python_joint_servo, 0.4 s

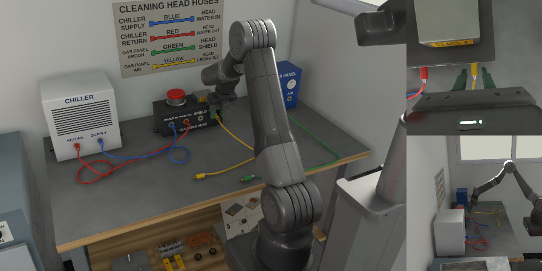R joints 5 46 73 3 39 -6, 698 -115 71, 36 0 -93, -1 -100 0, 34. Torso joints 451. Base. Camera -444 474 802, 76 -35 -54, -42 -91 0
arm.servo_j([0.087, 0.807, 1.282, 0.048, 0.681, -0.106])
arm.gripper.move(0.034)
torso.move(0.451)
base.move(0.000, 0.000, 0.000)

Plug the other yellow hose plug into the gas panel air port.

arm.servo_j([0.086, 0.690, 1.372, 0.089, 0.712, -0.216])
